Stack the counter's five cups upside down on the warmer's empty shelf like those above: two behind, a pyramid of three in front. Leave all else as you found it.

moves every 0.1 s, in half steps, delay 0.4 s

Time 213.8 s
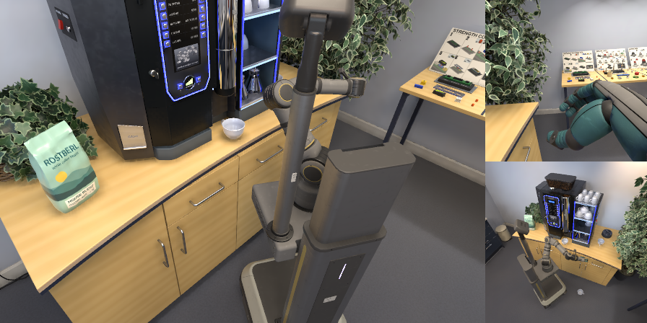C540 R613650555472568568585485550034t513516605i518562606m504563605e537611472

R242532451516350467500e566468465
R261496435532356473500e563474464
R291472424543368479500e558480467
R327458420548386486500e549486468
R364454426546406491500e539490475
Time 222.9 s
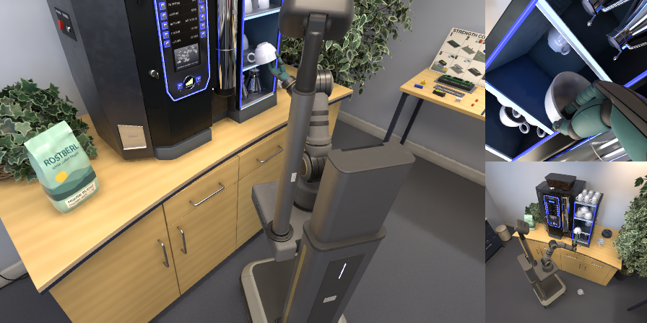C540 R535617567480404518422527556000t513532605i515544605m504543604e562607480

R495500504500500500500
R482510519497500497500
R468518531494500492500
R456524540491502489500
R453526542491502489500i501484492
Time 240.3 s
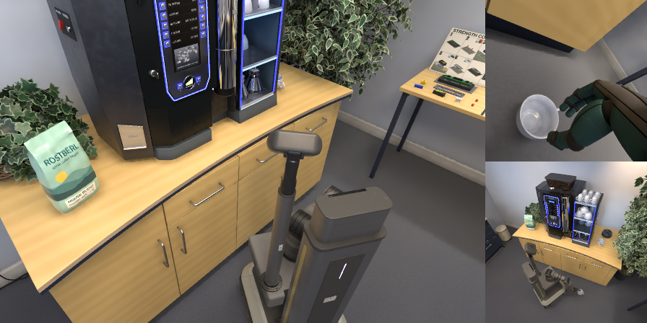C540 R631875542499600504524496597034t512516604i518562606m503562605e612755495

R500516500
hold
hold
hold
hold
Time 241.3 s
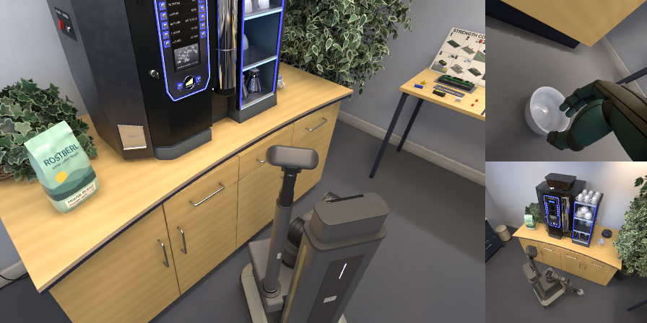C540 R631884543499600504523496597034t512516604i518562606m503562605e612764495

R503560501
R502540499
R500518500
hold
hold
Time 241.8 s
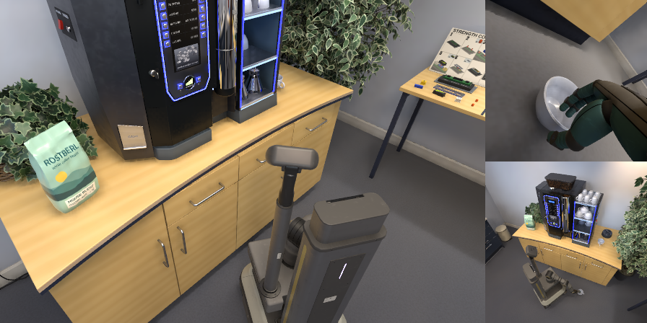C540 R632898545498600504522496597034t512516604i518562606m503562605e610782491

hold
Rt500504500i500494500m500495500
hold
Rt500504500i500494499m500495500
Rt500504500i500494499m500495500
Ri500494500m500495500
R498500501t500503500i500496500m500495500
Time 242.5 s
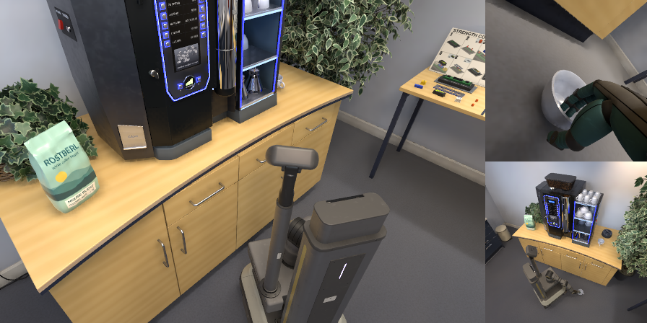C540 R632901545498600505522496597027t512519604i518558606m503559605e610784490

Rt500504500i500496500m500495500
Rt500504500i500495500m500495500
Rt500504500m500495500
Rt500504500i500495500m500495500
Rt500504500i500495500m500497500
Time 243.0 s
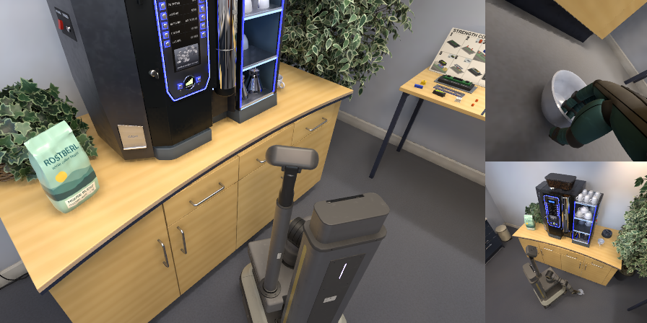C540 R631901545498600505522496597017t513523604i518551605m504553605e609784490

Rt500504500i500495500m500500499
Rt500504500
Rt500504500i500500499m500501500
Rt500503499i500495498m500499500
Rt501510496i499490496m500496499
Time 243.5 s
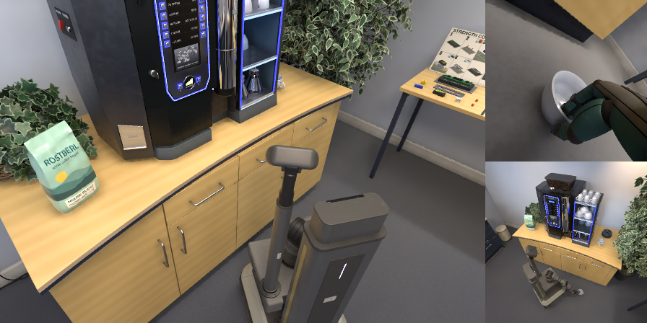C540 R631901545498600505522496597005t513529604i518545606m503547606e609784490

R500486500t502517493i498484494m500493497
R502462499t502520492i498484493m500493497
R503436501t502520491
R499418503
R500402504498504501500i498485493m501493496
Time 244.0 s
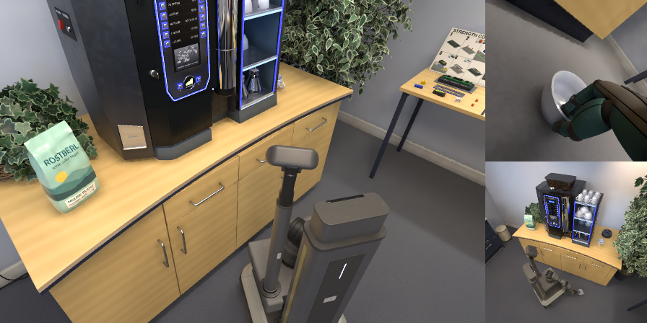C540 R631901545498600505522496597001t513531604i518544606m503547605e610784490

R506388508500506500500t504518492m501492496
R509380511500508500500
R508376514500510500500
R505374517500510500500
R500374520500510500500
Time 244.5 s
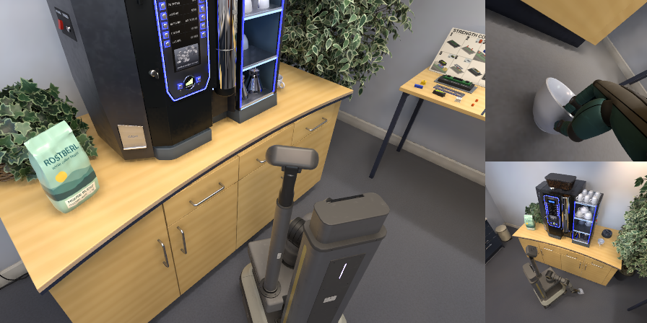C540 R632884545498600504523496597000t512533603i518543606m503547605e613763495

R498374520501510502500
R497376519501510502500
R497376519500510500500
R495374519500512500500
R491374519500512500500
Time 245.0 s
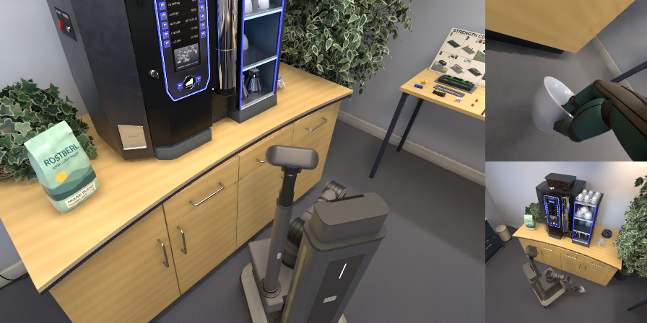C540 R633854549499600505531496595000t512532603i519542606m504547605e609737495

R487374516500512500500
R485376515500510500500
R487376516500510500500
R488376514500512500500
R485374511500512500500t505519492m500491495
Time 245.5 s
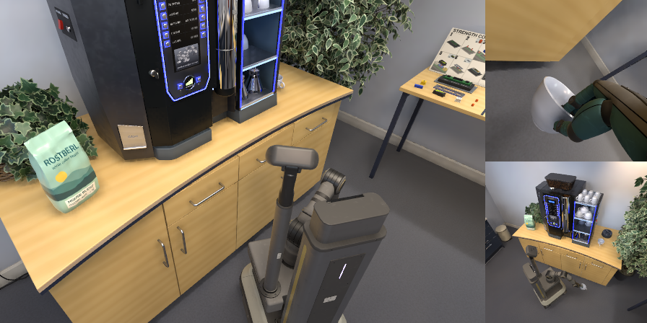C540 R632828552499600505539496592000t512532603i519542606m504547605e600715487

R479376507501512502500
R476378506500512500500
R475378507500512500500
R473376507500512500500
R472374510500512500500
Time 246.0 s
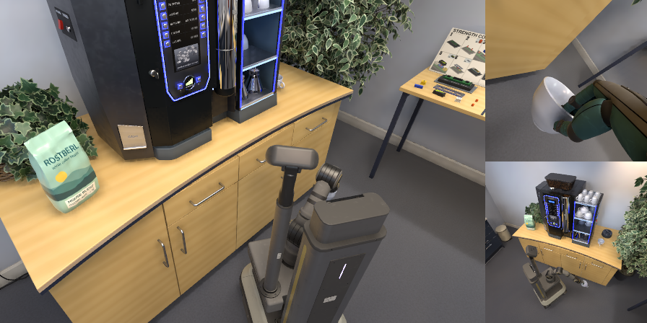C540 R628797555500600505548496588000t512532604i519542606m503547605e590701475

R470376511500512500500
R468378512500512500500
R466380508500514500500
R465380504500514500500t505519492i497484492
R459380500500514500500
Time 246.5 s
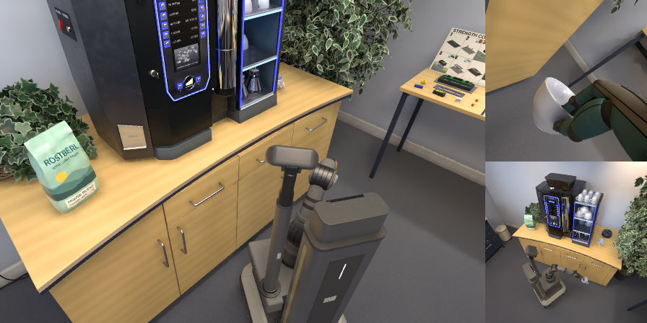C540 R622772556500600505555496583000t513532604i519542606m503546605e579694464

R459390500500512500500
R462408499500510500500
R473438498500506500500i500485493
R487466499500504500500
hold
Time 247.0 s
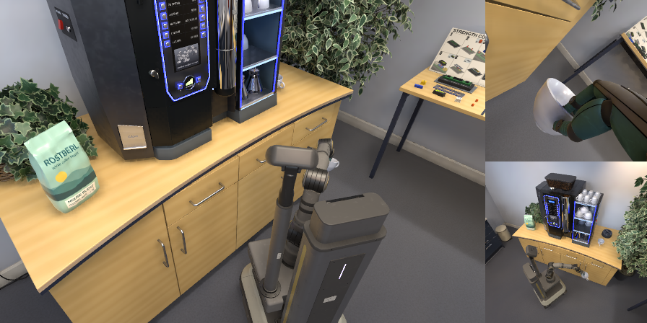C540 R614745557500600505564496577000t513532604i517543605m503545605e572692458

hold
hold
hold
Rt503519492m501494497
R500500500
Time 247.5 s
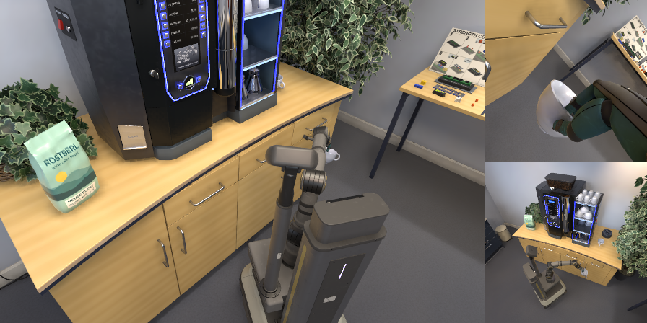C540 R610735556500600505567496574000t513532604i516543605m503545604e571691457

hold
hold
hold
R500496500
R500488500e499490498
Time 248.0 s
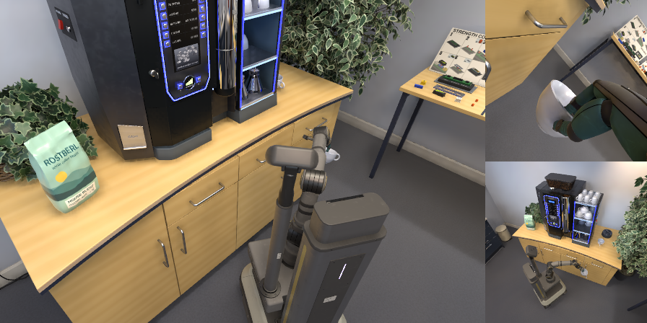C540 R610735556500600504567496574000t513532604i516543605m503545605e571691457

R500476500e499478498
R500462500e500464500
R500452500e500456500
R501442502t502519492e500452500
R501440502e500450500
R501442502e500450500
